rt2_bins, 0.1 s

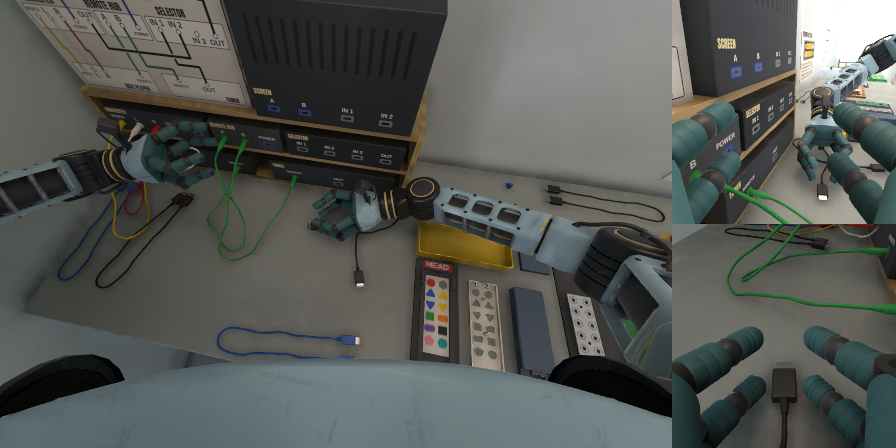R 438 33 844, 0 95 -33, 100 0 0, 24, tips 19 -20 131, 19 20 131, -19 20 131, -19 -20 131. L 484 243 1005, 15 -98 9, -99 -15 1, 59, tips 19 38 131, 19 -38 131, -19 -38 131, -19 38 131. Base. Head 0 60. Camera 120 1 1375, 49 0 -87, 0 -100 0

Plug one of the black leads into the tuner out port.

0 128 128 126 128 128 128 203 128 128 128 128 128 128 128 128 128 128 128 128 128 128 128 128 128 128 118 128 128 128 128 128 128 128 128 128 128 128 128 128 128 128 128 128
